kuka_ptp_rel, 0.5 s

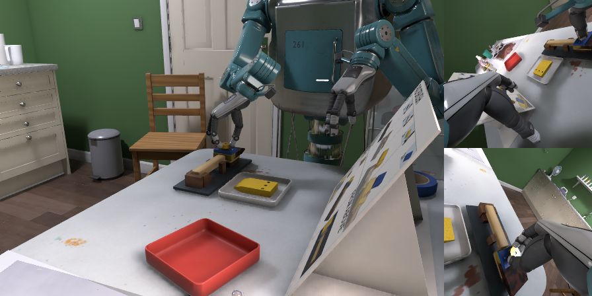R joints 43 -1 -55 88 -10 -111 88, 494 -46 816, 0 0 -100, 74 -68 0, 19, tips 16 31 123, 21 64 125, 4 65 125. L joints 8 25 -10 143 13 -101 26, 388 232 891, 0 0 -100, -100 0 0, 96, tips 15 12 123, 21 -106 124, 4 -106 125. Torso joints 291. Base. Camera 1188 586 1098, -70 -65 -30, -68 73 -2

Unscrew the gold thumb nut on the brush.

R: PTP_REL {A1 -0.20, A2 9.98, A3 -3.37, A4 10.69, A5 8.35, A6 11.84, A7 -15.11}
R: GRIP(3.6)
R: SET_thumb({thumb_x -0.6, thumb_y -2.6, thumb_z 1.6})
R: SET_index({index_x -0.1, index_y 1.6, index_z 1.0})
L: PTP_REL {A1 0.00, A2 0.01, A3 0.04, A4 0.05, A5 0.03, A6 -0.03, A7 0.00}
